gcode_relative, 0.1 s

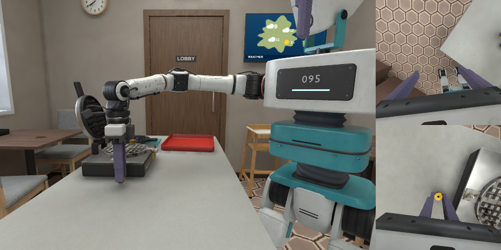R 571 -375 34, 0 1 -100, -59 -81 -1, 26. L 475 157 387, 0 0 -100, 0 -100 0, 128. Base. Camera 829 217 290, -67 -73 -15, -74 67 1

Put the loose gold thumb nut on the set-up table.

T1 G91 G1 X0.0 Y-0.1 Z-0.5 A0.0 B0.0 C0.0 S0.3
